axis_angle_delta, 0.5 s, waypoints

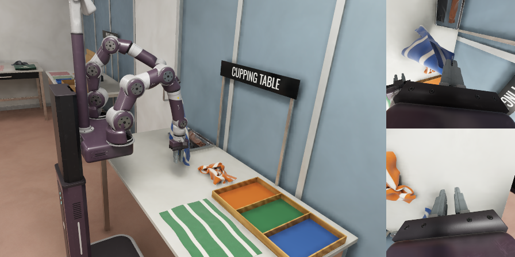R 382 -180 140, 0 0 -100, -100 0 0, 21. L 500 48 434, 57 0 -82, 82 0 57, 3. Base. Camera -340 -1425 885, 51 78 -36, 85 -52 6

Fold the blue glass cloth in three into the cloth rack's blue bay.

right position: 0.0 0.0 0.0; rotation: -0.73 0.68 0.00 0.1
left position: 0.0 0.0 0.0; rotation: 0.27 -0.63 -0.73 0.1; gripper: 0.3
base: 0.0 0.0 0.0
